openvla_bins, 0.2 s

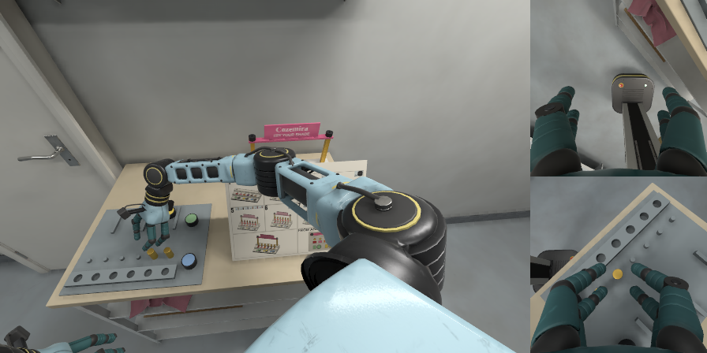R -345 185 622, -35 88 31, -76 -46 46, 32, tips 19 -24 131, 19 24 131, -19 24 131, -19 -24 131. L -350 380 393, 0 71 70, 64 -54 55, 112, tips 19 66 131, 19 -66 131, -19 -66 131, -19 66 131. Base. Head -50 45. Camera 667, 0 -71 -70

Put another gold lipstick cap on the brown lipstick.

126 133 129 128 128 128 73 128 128 128 128 128 128 128 128 128 128 128 128 128 128 128 128 128 128 255 128 128 128 128 128 128 128 128 128 128 128 128 128 128 128 128 128
